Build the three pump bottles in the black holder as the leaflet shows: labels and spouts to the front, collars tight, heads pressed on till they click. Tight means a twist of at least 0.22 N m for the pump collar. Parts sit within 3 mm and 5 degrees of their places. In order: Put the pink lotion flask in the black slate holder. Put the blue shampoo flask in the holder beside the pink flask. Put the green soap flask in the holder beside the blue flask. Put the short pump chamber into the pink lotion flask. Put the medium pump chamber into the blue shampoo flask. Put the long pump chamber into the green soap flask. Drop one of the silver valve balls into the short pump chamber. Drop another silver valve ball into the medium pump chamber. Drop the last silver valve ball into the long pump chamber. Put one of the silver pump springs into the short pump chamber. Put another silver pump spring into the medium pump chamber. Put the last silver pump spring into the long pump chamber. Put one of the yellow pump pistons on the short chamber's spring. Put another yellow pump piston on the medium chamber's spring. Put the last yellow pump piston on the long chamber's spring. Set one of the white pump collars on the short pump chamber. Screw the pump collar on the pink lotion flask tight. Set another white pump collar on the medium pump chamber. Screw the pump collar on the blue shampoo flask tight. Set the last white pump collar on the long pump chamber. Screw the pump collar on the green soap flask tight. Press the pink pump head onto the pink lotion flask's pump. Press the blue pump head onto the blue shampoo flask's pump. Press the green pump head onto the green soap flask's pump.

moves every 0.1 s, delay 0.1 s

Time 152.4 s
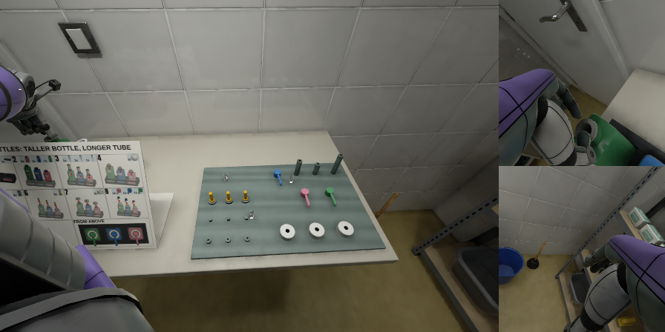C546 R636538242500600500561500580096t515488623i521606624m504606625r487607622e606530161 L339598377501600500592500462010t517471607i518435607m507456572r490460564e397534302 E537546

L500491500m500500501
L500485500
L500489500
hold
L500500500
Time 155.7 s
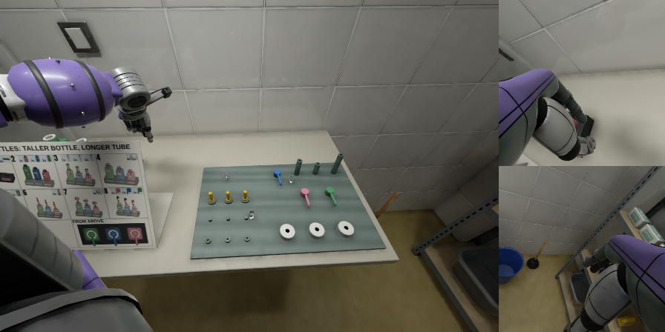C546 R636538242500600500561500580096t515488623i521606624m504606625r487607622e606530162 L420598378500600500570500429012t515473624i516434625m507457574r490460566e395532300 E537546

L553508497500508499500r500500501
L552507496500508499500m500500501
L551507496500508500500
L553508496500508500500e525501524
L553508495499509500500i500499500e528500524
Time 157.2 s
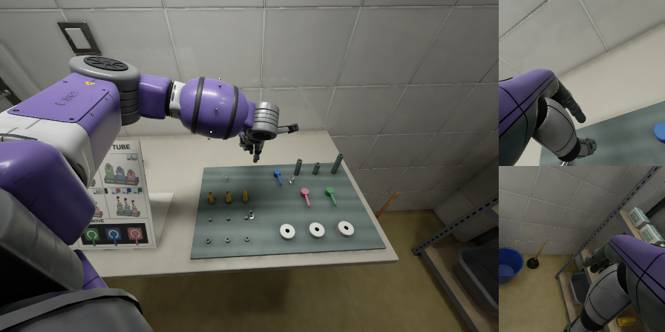C546 R636538242500600500561500580096t515488623i521606624m504606625r487607622e606530162 L504611369500600500530500405013t515473624i515433625m506457575r490460566e443539331 E537546

L551508490500507499500e542506503
L550507490500506500500
L543507491
L532504494501502499500
L518502496
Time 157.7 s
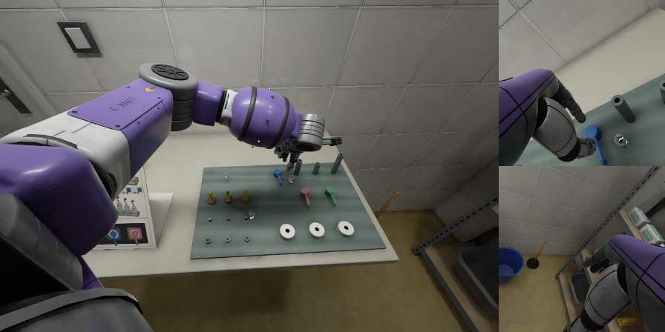C546 R636538242500600500561500580096t515488623i521606624m504606625r487607622e606530162 L533615364499600499518499402013t515473624i515433625m506457575r490460566e466543332 E537546

L505501499500500500500
L500500500
hold
L500502500
L499511500
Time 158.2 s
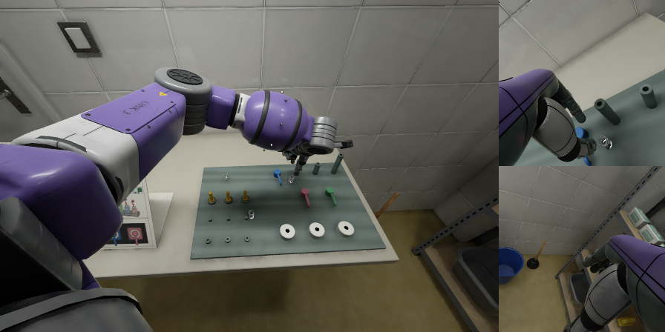C546 R636538242500600500560500580096t515488623i521606624m504606625r487607622e606530162 L538615363500600500517500401013t515473624i515433625m506457575r490460566e471544332 E537546

L499520500
L500524501
L500524500
L500519500e503507497
L500512500e503503498
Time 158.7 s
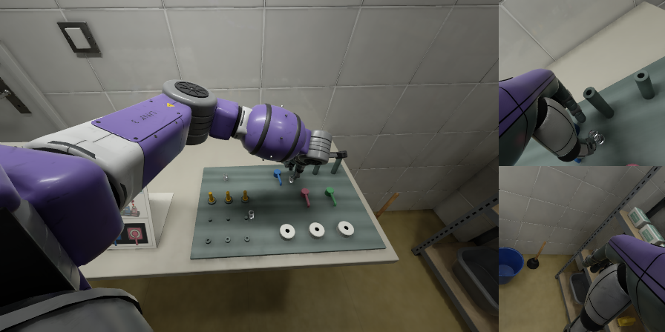C546 R636538242500600500561500580096t515488623i521606624m504606625r487607622e606530162 L538625363499600500517500402013t515473624i515433625m506457575r490460566e472549330 E537546

L500508500500500499500
L500507500t500498500i500502500
L500504500t500496500i500504500
L500502500i500504500
Lt500496500i500504500
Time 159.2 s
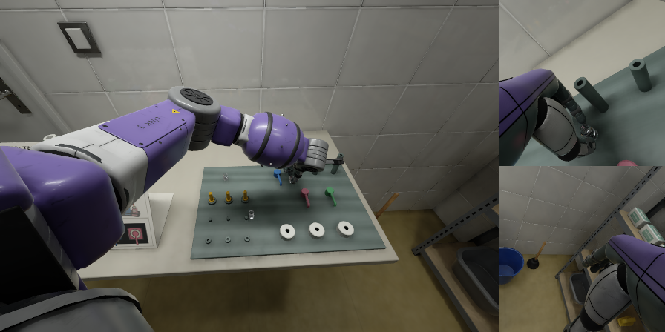C546 R636538242500600500561500580096t515488623i521606624m504606625r487607622e606530161 L538630363500600500517500401011t515472624i515435625m506457575r490460566e473551329 E537546

Lt500497500i500505500
Lt500497500
Lt500497500i501505500
Lt500498499i501503499m500500499
Lt500494498i501507497m500500497r500499498
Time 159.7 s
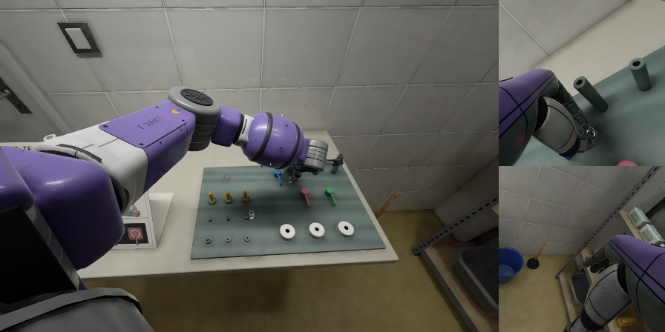C546 R636538242500600500561500580096t515488623i521606624m504606625r487607622e606530162 L538631363500600500517500401004t515468624i516440626m506457575r490460566e473551329 E537546

Lt501492498i501508497r500500497
Lm500500497r500500497
L500499500i501506498m500500497r500500497
L500492500t500492498m500500497r500500497
L500485500i501507498m500500497r500500497
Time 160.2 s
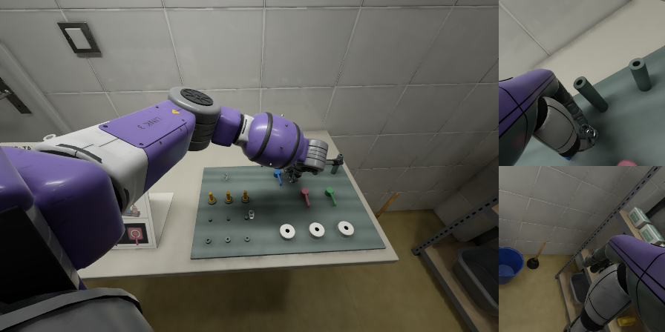C546 R636538242500600500561500580096t515488623i521606624m504606625r487607622e606530162 L538630363500600500517500401003t516467624i516441625m506456571r490460563e473551329 E537546

L500483500
L500485500m500500497r500499497
L500491500
Lm500500497r500499497
hold
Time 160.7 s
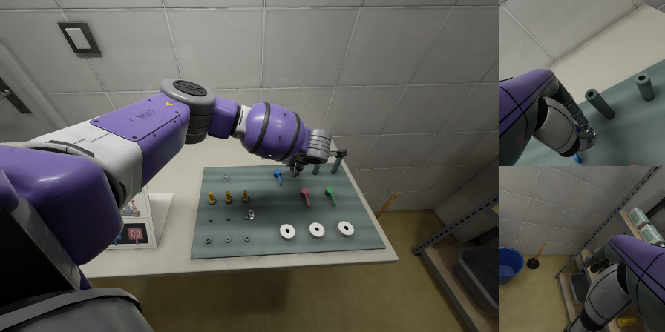C546 R636538242500600500561500580096t515488623i521606624m504606625r487607622e606530162 L538623363501600500517500401003t515467624i516441625m506456567r490459559e471548331 E537546

Lm500499497r499499499
L498499500
L486492501500499500500
L472485503500498500500e473487505
L458486505500496500500e463486505
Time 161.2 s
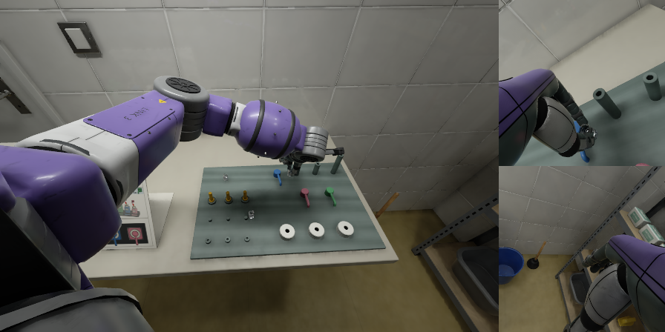C546 R636538242500600500560500580096t515488623i521606624m504606625r487607622e606530162 L534621363501600500518500402004t515467624i516441625m506455563r489458556e468547331 E537546

L450491506500494500500e457490502
L447494505499492501500e456493499
L447492506499492501500e457492496
L446493505499491501500e456492493
L447492505499491500500e458492490
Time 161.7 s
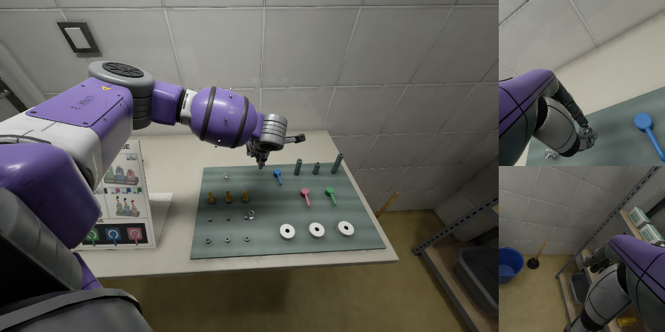C546 R636538242500600500560500580096t515488623i521606624m504606625r487607622e606530162 L506615366500600500530500405004t515467624i516441625m506455563r489458556e446541331 E537546

L446491506499491500500e458492487
L447491506500492500500e460492485
L447491506500491500500
L448492505499491501500
L446491506499491501500
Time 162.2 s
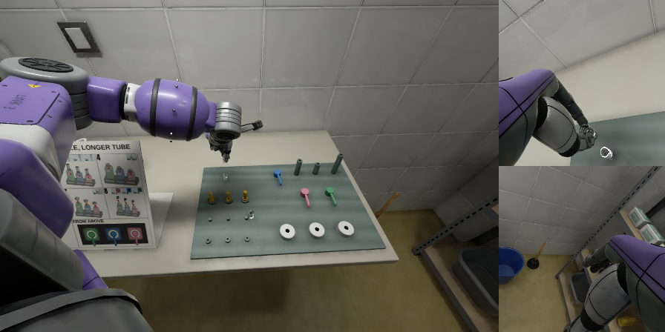C546 R636538242500600500561500580096t515488623i521606624m504606625r487607622e606530161 L477611369501600499546499411004t515467624i516441625m506455563r489458556e423537324 E537546

L447491506499492500500
L447492505500492500500
L446491505500491501500
L448491506500491501500
L447492506500492500500
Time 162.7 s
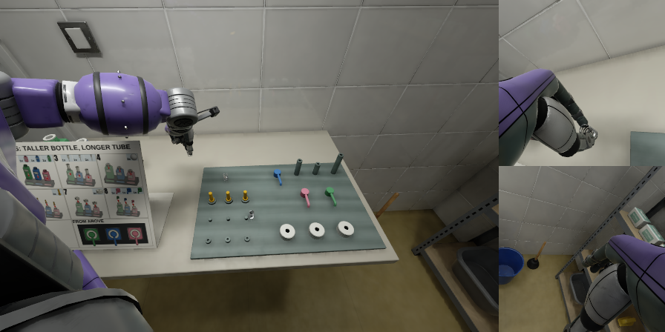C546 R636538242500600500561500580096t515488623i521606624m504606625r487607622e606530162 L447606372500600498560498420003t515467624i516441625m506455563r489458556e405534311 E537546

L447492505499492500500
L448491505499491500500
L447491506500491500500
L448491506500492500500e487500483
L447491505500492501500e489502484
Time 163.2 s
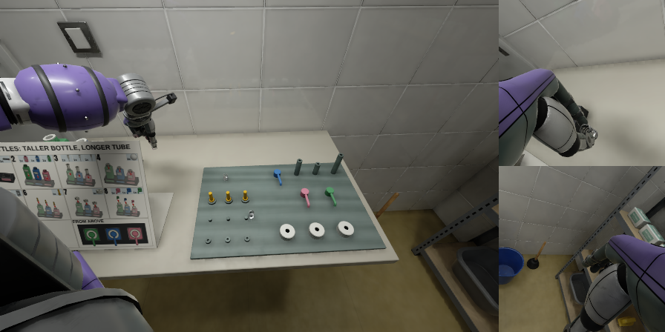C546 R636538242500600500561500580096t515488623i521606624m504606625r487607622e606530161 L418601375501600497572497431003t515467624i516441625m506455563r489458556e395532299 E537546

L446491505500492501500
L446492505500493500500
L448492505500494500500
L458492505500496500500
L466494504501497501500
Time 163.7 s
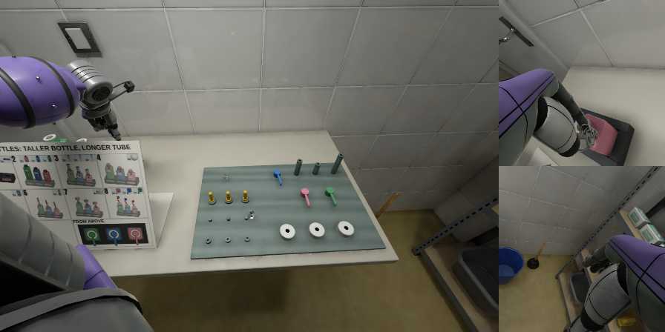C546 R636538242500600500561500580096t515488623i521606624m504606625r487607622e606530162 L389596378502600497580497441003t515467624i516441625m506455563r489458556e391532293 E537546

L481497502
hold
L500500500500500500500t502493498i501507498r500499499
hold
hold
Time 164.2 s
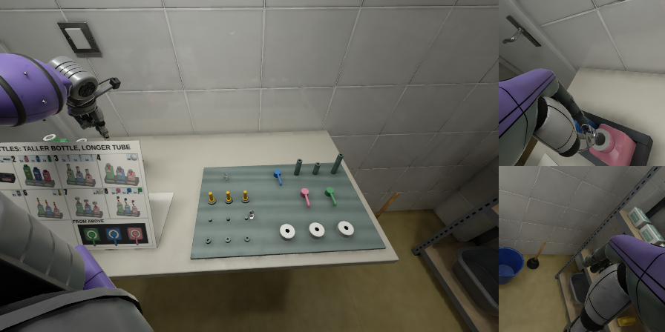C546 R636538242500600500561500580096t515488623i521606624m504606625r487607622e606530161 L382595379502600497581497442003t516467624i516441625m506455563r489457556e390532292 E537546

L500508500
L500516499
L500517499
L500513500
L500510500t499493498
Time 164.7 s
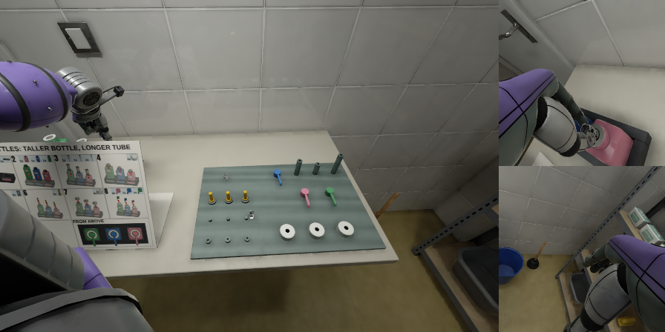C546 R636538242500600500561500580096t515488623i521606624m504606625r487607622e606530161 L382601379501600497581497442003t517467624i516441625m506455563r489457555e391532293 E537546

L500508500
L500504500
hold
hold
Lt500495498i501506498
L501499500t500498500i500502500
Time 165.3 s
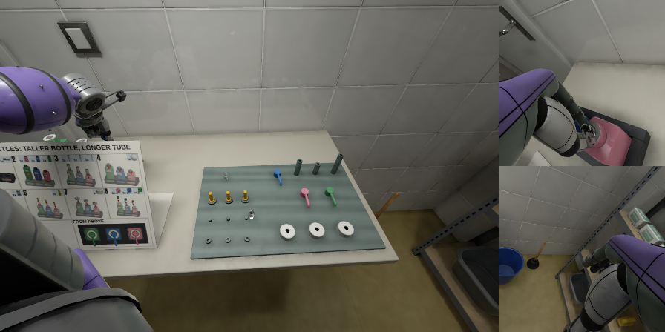C546 R636538242500600500561500580096t515488623i521606624m504606625r487607622e606530162 L382604379502600497581497442003t516466624i516441625m506455563r489457555e391532294 E537546

Lt500501500i500499500
L500498500t500501500i500499500
L499496500t500502500i500498500
L500495500t500502500i500498500
L500497500t500504500i499495500m500500502r500501502
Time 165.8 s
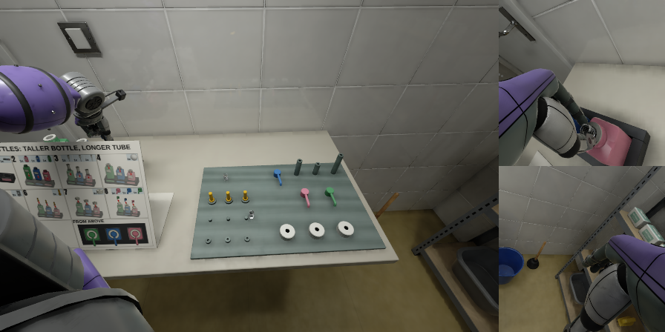C546 R636538242500600500561500580096t515488623i521606624m504606625r487607622e606530162 L383603379502600498581497442006t516469624i516439626m506455563r489457555e391532294 E537546

Li499495500r500501505
Lm500501507
Lm500501504r500501505
L500498500t499501500m500501507r501501505
L500491500m500500505r501501504
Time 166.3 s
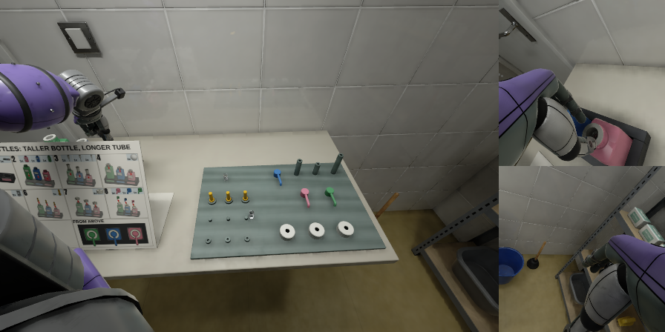C546 R636538242500600500561500580096t515488623i521606624m504606625r487607622e606530161 L383602379502600497581497442012t516472624i515433626m506456568r489458561e391532293 E537546

L500483500m500500505r500501503e498501497
L500481500r500501502e498502497
L500483500e498502497
L500489500
hold
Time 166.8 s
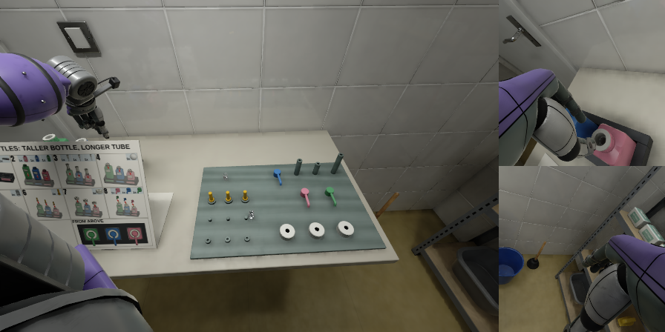C546 R636538242500600500560500580096t515488623i521606624m504606625r487607622e606530162 L382594379502600498581497442013t515473624i515433626m506457574r490460566e390532292 E537546

hold
hold
B499501500
B492505496
B480512489
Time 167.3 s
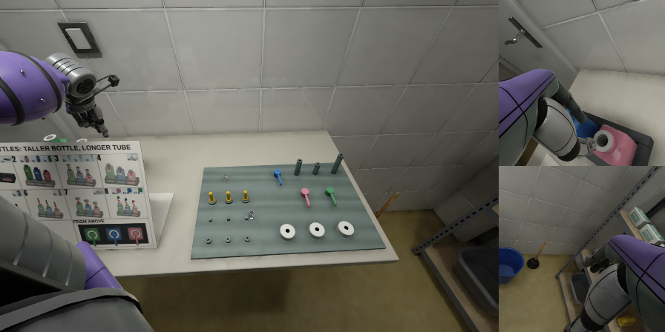C546 R636538242500600500561500580096t515488623i521606624m504606625r487607622e606530162 L382593379501600497581497442013t515473624i515433626m506457574r490460566e390532291 E537546

B467521482
B458527477
B457528476
B460526478
B471519484
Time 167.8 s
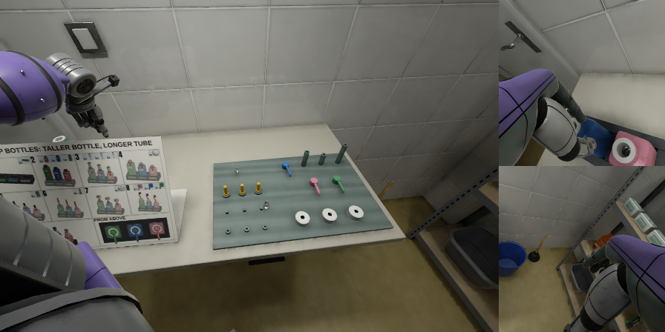C546 R636537242500600500561500580096t515488623i521606624m504606625r487607622e610530164 L383594379502600498581497442013t515473624i515433626m506457574r490460566e393533292 E537546

B484510491
hold
hold
hold
hold
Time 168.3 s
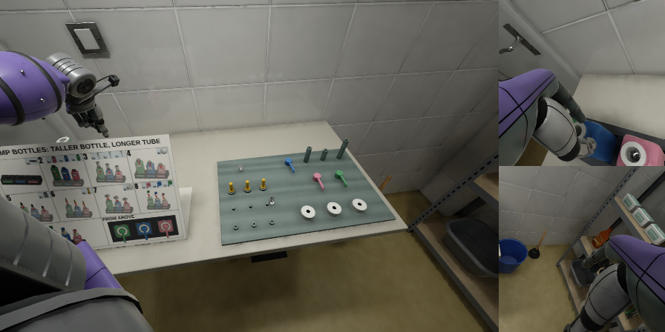C546 R636538242500600500561500580096t515488623i521606624m504606625r487607622e605530161 L382593379501600497581497442013t515473624i515433626m506457574r490460566e389532291 E537546

hold
hold
L501500500
hold
hold
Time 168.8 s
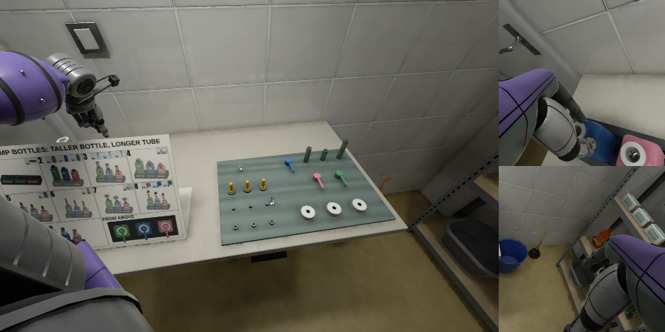C546 R636538242500600500561500580096t515488623i521606624m504606625r487607622e606530161 L383593379502600497581497442013t515473624i515433626m506457574r490460566e390533291 E537546

hold
L517499499500504500500
L535498499500508500500t500501500
L547498498500510500500
L552498497500512500500
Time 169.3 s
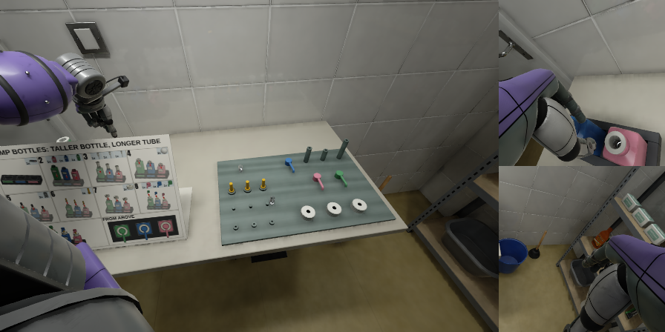C546 R636538242500600500561500580096t515488623i521606624m504606625r487607622e606530162 L392593379501600498577498436013t515473624i515433626m506457574r490460566e390532291 E537546

L555497495500512500500
L554497494500512500500
L554497493500512500500
L554498492500512499500
L554498490500513499500
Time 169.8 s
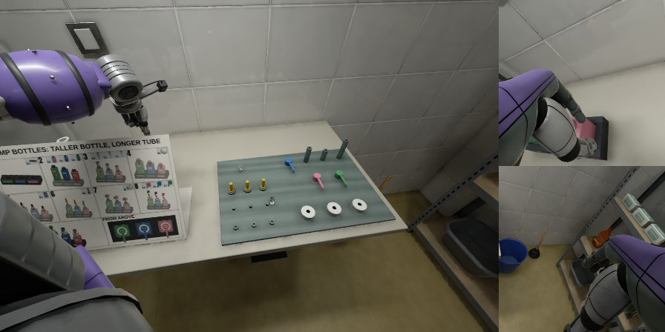C546 R636538242500600500561500580096t515488623i521606624m504606625r487607622e606530162 L422591375500600498560499420014t515474624i515433626m506457574r490460566e392532295 E537546

L554498489500513500500
L552498488500512500500
L553500487500512499500
L552503486500512499500
L551507485500513500500
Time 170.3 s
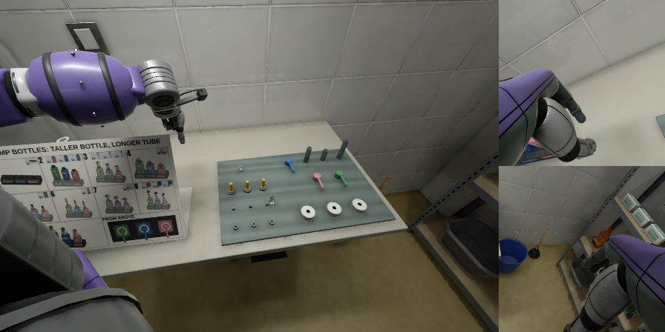C546 R636538242500600500561500580096t515488623i521606624m504606625r487607622e606530162 L452591369500600499540499408014t515474624i515433626m506457574r490460566e398532303 E537546

L550512484500513500500
L550516483500512500500
L549518482500512500500e526502524
L547518482500512499500e528503522
L546518482500512499500e530505521
